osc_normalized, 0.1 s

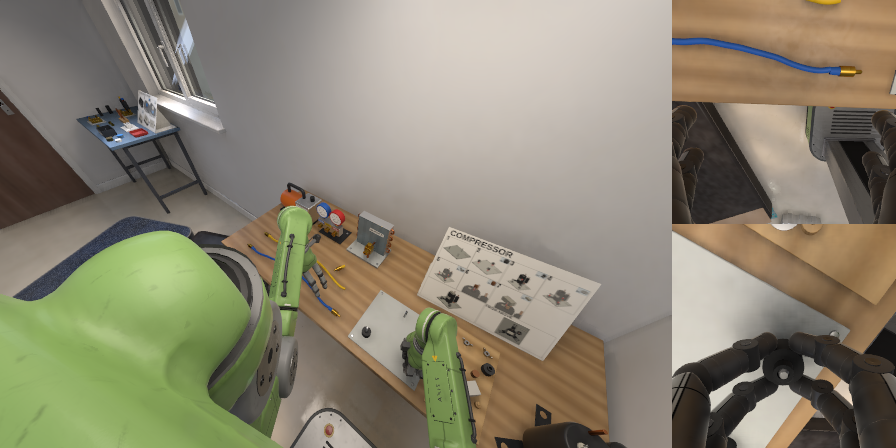R 399 -7 40, 0 0 -100, -87 -49 1, 8, tips 19 -12 146, 18 12 146, -18 11 146, -18 -13 145. L 359 390 181, 0 0 -100, 0 -100 0, 126, tips 18 74 147, 18 -74 147, -18 -74 147, -18 74 147. Base. Camera 96 52 825, 57 44 -69, 61 -79 0

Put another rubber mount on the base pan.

[-0.002, 0.005, -0.040, 0.000, 0.000, 0.000, 0.92, 0.000, 0.000, 0.000, 0.000, 0.000, 0.000, 0.000, 0.000, 0.000, 0.000, 0.000, 0.006, 0.000, 0.000, 0.000, 0.000, 0.000, 0.000, -1.00, 0.000, 0.000, 0.000, 0.000, 0.000, 0.000, 0.000, 0.000, 0.000, 0.000, 0.000, 0.000, 0.000, 0.000, 0.000]
